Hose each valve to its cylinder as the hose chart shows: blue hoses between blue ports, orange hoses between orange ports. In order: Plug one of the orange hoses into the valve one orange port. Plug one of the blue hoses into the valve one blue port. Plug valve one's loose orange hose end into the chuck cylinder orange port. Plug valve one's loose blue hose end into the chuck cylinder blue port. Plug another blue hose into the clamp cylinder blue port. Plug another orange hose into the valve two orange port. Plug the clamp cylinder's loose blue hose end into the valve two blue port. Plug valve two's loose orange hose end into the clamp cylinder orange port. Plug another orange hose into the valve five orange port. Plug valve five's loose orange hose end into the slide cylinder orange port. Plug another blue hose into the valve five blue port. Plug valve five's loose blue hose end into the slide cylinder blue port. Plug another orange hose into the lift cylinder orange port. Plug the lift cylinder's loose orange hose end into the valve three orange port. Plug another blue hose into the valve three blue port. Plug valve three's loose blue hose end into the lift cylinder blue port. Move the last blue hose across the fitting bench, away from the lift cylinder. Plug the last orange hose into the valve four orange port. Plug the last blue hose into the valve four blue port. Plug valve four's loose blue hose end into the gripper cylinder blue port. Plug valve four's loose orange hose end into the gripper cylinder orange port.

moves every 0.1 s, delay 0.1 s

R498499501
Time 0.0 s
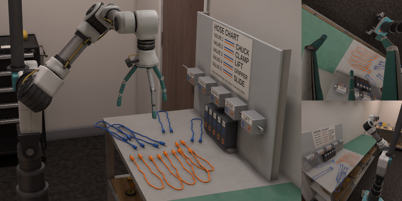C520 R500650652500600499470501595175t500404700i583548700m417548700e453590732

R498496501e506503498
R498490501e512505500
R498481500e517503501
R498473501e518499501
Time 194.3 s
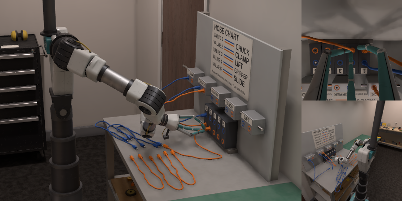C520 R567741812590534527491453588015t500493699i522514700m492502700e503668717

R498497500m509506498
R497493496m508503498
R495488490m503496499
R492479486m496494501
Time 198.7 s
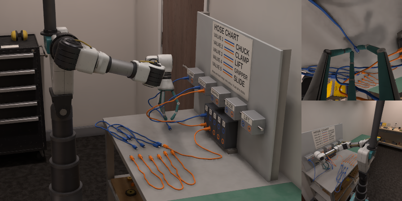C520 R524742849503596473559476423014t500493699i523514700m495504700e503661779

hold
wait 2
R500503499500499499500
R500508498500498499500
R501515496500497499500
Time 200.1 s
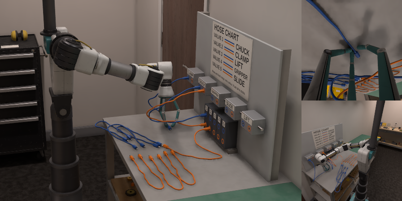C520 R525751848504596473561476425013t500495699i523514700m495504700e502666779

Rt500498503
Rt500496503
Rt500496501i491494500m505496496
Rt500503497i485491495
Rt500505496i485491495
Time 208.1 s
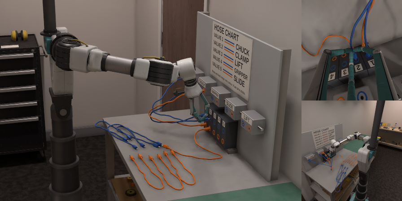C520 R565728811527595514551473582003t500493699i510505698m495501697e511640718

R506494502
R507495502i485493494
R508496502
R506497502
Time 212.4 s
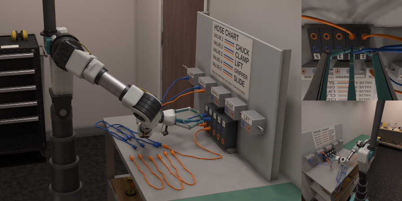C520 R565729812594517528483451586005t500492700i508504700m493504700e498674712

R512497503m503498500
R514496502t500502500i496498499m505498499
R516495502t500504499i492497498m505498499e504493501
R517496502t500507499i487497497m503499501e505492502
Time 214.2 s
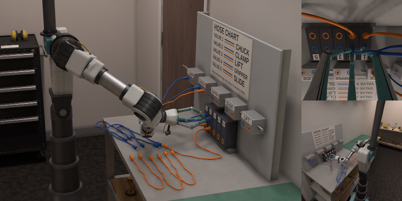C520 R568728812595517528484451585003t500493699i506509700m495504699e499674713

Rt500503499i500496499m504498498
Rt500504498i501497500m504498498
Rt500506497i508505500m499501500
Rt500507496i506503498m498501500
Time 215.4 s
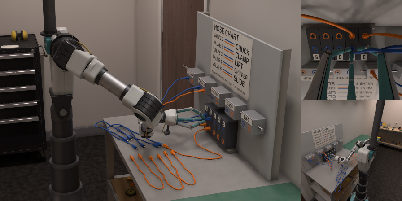C520 R567729812595517528484451585015t500490702i518517699m493502700e499674713

Rm504502499
Rm505503498
Rm506503498
Rm507503498
hold
R498498500m506501499
R497496498m506499500
R496491494499499500500m505498500
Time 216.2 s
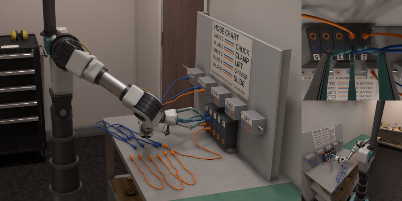C520 R567728812595517528484450585013t500493700i520516699m496505699e499674713

R494486490499499501500m503497500
R491480485499499505500i501499500m499497499
R487477483499499512500i502498501m497499500e498473469
R485478482499501522500i503498500m497500500e499465466
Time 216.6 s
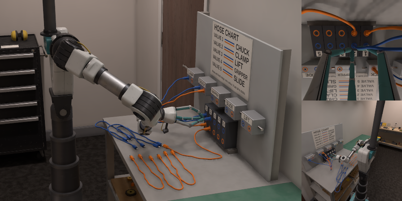C520 R565724809593521529485451586012t500492700i520515699m497503699e498671708

R483481483499503531500e500460468
R482486485500505536500e500461473
R481489486501507538500e502460481
R481493486501508539500
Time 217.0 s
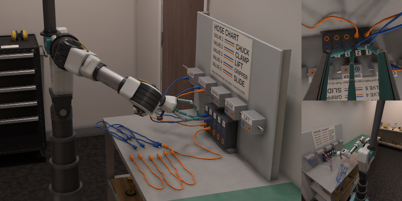C520 R559721802581552526505449586014t500493700i523514699m495504700e498659698

R482495486500508540500
R482498485497505539500
R481500485496500536500
R481503484493492531500
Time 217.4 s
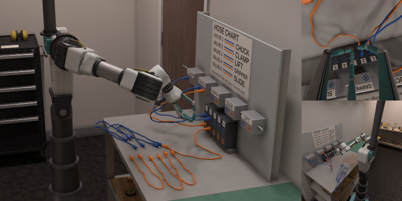C520 R551722796552583520534459585014t500493700i523514699m495504700e499646694

R481505484492484527500
R482507485491476520500
R482508486492470515500
R483510487493465509500e498490496
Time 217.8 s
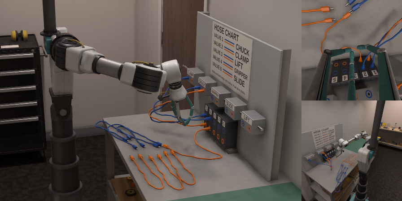C520 R543725791522596519525476594014t500493700i523514699m495504700e499638692

R485510487495462505500e497493495
R486510489497460502500e495496492
R487510489499460500500e494498491
R488510490501460499500
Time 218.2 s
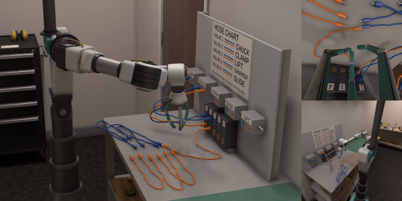C520 R537729786507598519483482597014t500493700i523514699m495504700e498635690

R489510490502460499500
R489511491504460499500
R490511492504460500500
R491512493504460500500
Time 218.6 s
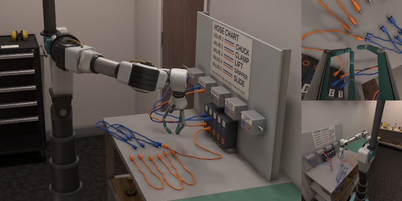C520 R533733783497597523440480578014t500493700i523514699m495504700e496635688

R493513494504461500500
R494514496503465501500e505502507
R496514498502471501500
R498511500500481501500
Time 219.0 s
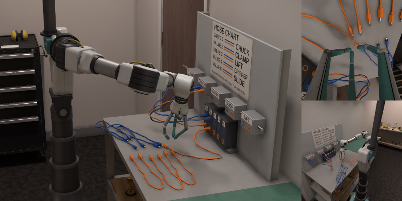C520 R530738781486596524413476544014t500493700i523514699m495504700e497637688

R498509501499490500500
R498504501499496500500
hold
R499499500
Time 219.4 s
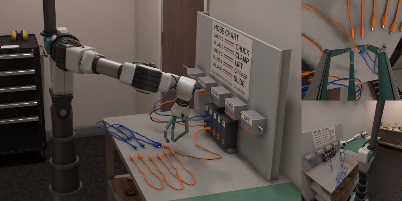C520 R530741781482596522408476532014t500493700i523514699m495504700e499638691

hold
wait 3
R498504501
R497509502499500499500
R495517503499499499500
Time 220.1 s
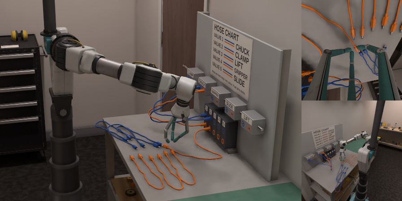C520 R530742781482596522408476532014t500493700i523514699m495504700e499638691

R495521503
R495521503500499500500
R497518502
R498513501
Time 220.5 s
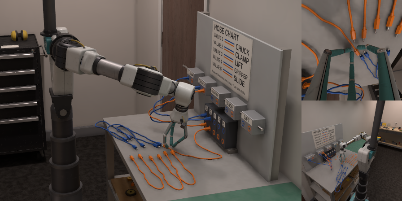C520 R529749782482596521408476531014t500493700i523514699m495504700e500641693

R498509500
R498504501
hold
hold
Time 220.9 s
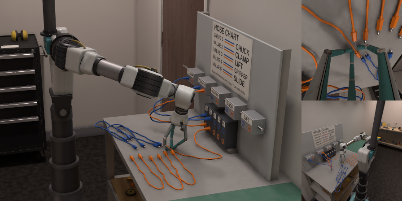C520 R529751782483596521408477531013t500494699i523514699m495504700e500643694

Ri488492497m505496496
Rt500507497i485491495
Rt500510496i485491495
Rt500513495i487492495
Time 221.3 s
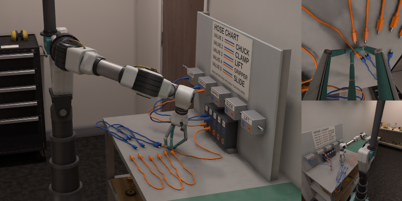C520 R529751782483596521408477531003t500496698i512507696m496504698e500643694

Rt500514495i488492496
Rt500508497i488492496
Rt500503499
Rt500502500i488491496
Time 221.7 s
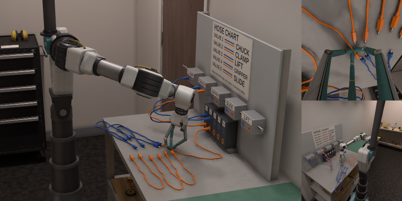C520 R529752782482596521408477531002t500497698i510508696m495505698e500643694

Rt500503499
Rt500505499
R499501500t500507498i487491495
Rt500509497
Rt500511496
Rt500512495
R497497500t500513494
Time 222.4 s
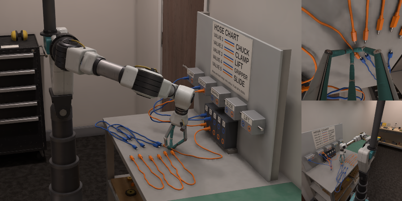C520 R529752782482596521408476531001t500497698i509507696m495504698e500643694

R496491500500502500500t500514494
R496479500500504500500t500508496
R498466501500507500500t500504499e495483489
R502452503500509500500t500502499
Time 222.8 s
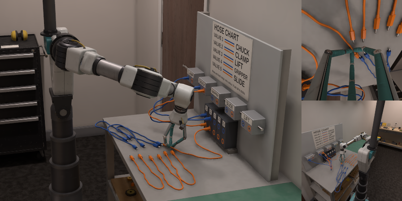C520 R528748781483596521409476533002t500497698i509507696m495504698e499642693

R506442506500510500500
R510434509500511500500t500503499i486492494
R512431510499512500500e499474497
R513429511499513500500e500473500
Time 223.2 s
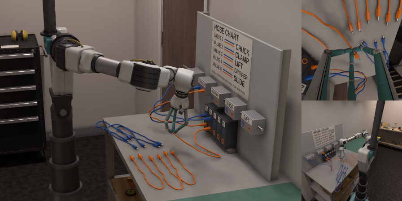C520 R531728784486596524414477544002t500494699i509505697m495502698e498634689

R512429513500513501500e500472501
R508433519500515501500e502473505
R503439528500518501500
R495448540499523500500
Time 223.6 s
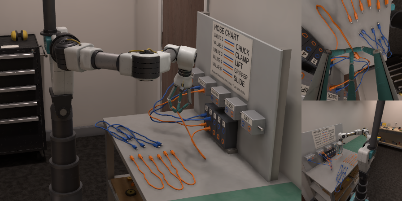C520 R535705788490596526422476559002t500494699i509505697m495502698e498625690

R489455552499527500500
R485463559500530500500i486493494
R484469564500531500500e517478540
R485479567501532500500e518480547
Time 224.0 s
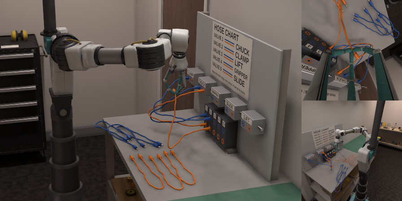C520 R533690806498596527445477580002t500494699i509504697m495502698e502617699

R486489569500532500500e518481554
R488498571500533500500
R490504573500532500500
R492507573501532500500
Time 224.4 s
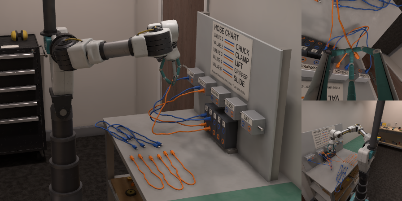C520 R530687829509597525479477595002t500494699i509504697m495502698e509610718

R495510571501532500500e508499573
R500512567501533500500i486493494e503501573
R505515563501533499500e499505572
R510517557501532499500e495508569
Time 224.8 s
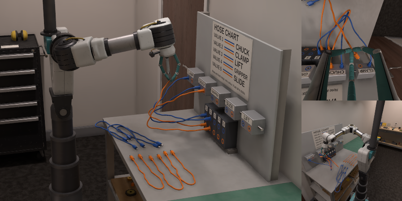C520 R530690853517597520517477596002t500494699i509504697m495502698e513609745

R514517550501532499500
R518516539500531499500
R519514528500529499500
R517510517500523499500
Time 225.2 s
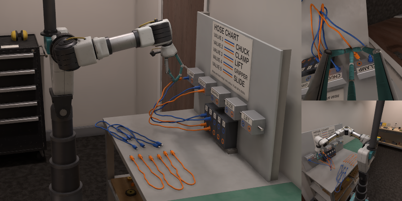C520 R536697869523597512551477583002t500494699i509504696m495502698e511612768

R514506509501516499500
R508502504501509499500
hold
hold
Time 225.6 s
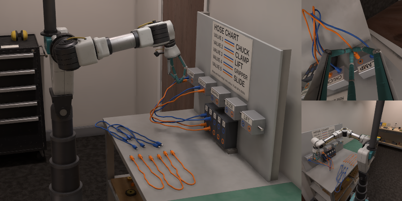C520 R541699872526596508566477572002t500494699i509504696m495502698e509615776

hold
R502499501499501502500
R506499502499502504500
R508499503498503506500
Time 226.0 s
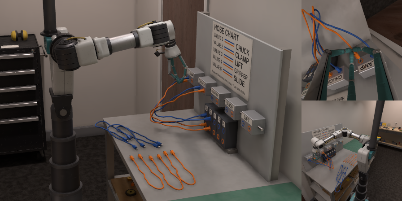C520 R541699872525597507566478571002t500494699i509504696m495502698e509615776

R508499504498503506500
hold
R502499502
hold
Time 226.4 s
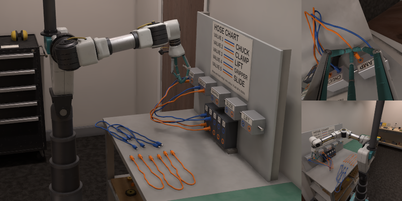C520 R544699873519598505570483570002t500494699i509504696m495502698e507617780

R499499501500500500500
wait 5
R500499501
R501500501
R502501501
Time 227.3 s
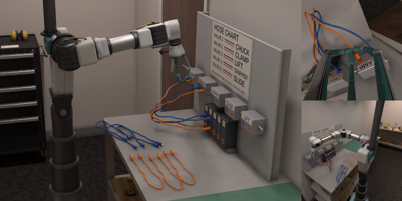C520 R544699873519598505570483570002t500494699i509504696m495502698e507617781

R502502501
R502502500
R502502501
R502499502
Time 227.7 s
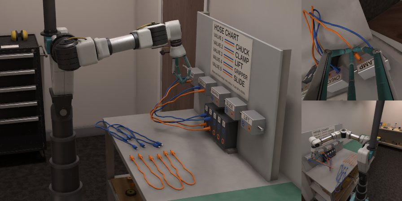C520 R545700873519598505570483570002t500494699i509504697m495502698e507618781

R502496503
R503494504
R505494504
R507495503i485494494
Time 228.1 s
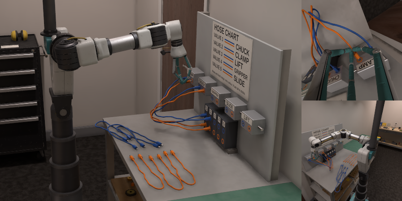C520 R546700874518598505570484570002t500493700i509503696m495501698e507618782

R507497503
R506497502
R503498502
hold
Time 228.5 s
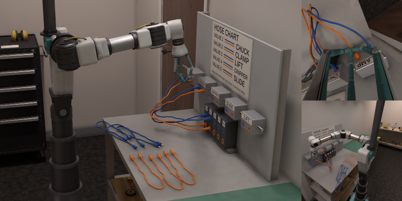C520 R548699874518598504570484570003t500491700i509501696m495500697e506619783

hold
hold
R501499501501498495500t500493499i505508503m491509502e501494496
R499499500502496489500t500489499i507510504m487512503
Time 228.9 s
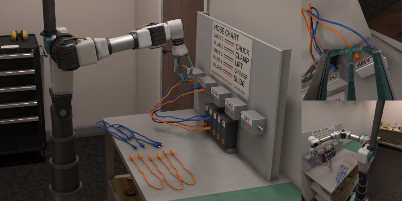C520 R548699875518598504570484570003t500491700i509501696m495500697e506619784

R495500499502492481500t500490499i507512504m486512503
R490503499503490475500t500497500i504503501m490510502
R487503499502488471500t500502501i500498500m500499500
R486504499502488470500m504496499
